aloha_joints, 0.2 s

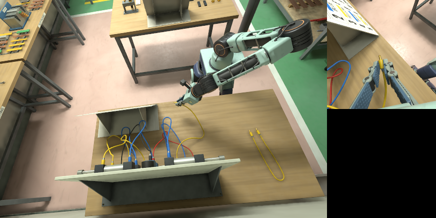R joints -35 50 -84 129 34 39 48, 279 -311 135, -22 -46 -86, -90 43 0, 13. Torso joints 368. Base. Camera 739 -357 967, -46 -6 -89, 9 99 -11
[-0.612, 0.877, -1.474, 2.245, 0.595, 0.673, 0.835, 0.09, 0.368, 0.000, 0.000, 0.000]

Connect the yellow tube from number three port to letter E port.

[-0.736, 0.820, -1.524, 2.270, 0.539, 0.644, 0.758, 0.00, 0.368, 0.000, 0.000, 0.001]
